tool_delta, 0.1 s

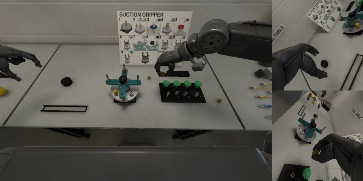R 114 327 297, 1 100 0, -92 1 39, 10, tips 13 25 105, 21 46 106, 6 50 106, -8 35 49, -18 35 44. L -398 271 259, 0 100 0, -42 0 -91, 64, tips 12 -1 105, 20 -78 105, 5 -78 105, -9 -34 56, -18 -33 50. Base. Head 0 57. Camera 493, 0 84 54, 100 0 0

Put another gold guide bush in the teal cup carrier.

R552552488500501481490t501510497i498496499m500495498l500500500 L500500500500500500501t500500500i500500500m500500500r500500500l500500500 B500500500
